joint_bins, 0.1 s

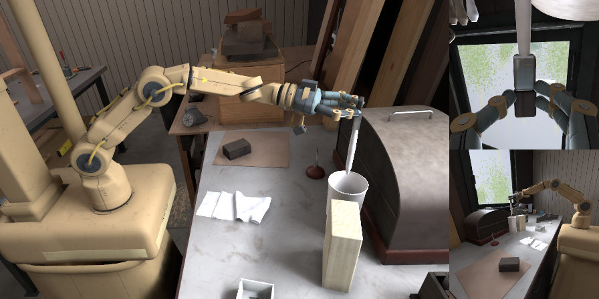R joints -10 44 64 -116 37 13, 655 -9 373, 93 -35 -13, 36 93 0, 17, tips 0 -15 121, 10 16 122, -10 17 123. Torso joints 526. Camera 436 -550 644, -9 84 -54, 99 5 -9

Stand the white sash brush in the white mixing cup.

129 133 129 126 127 133 5 128 128 128 128 128 128 128 128 128 128
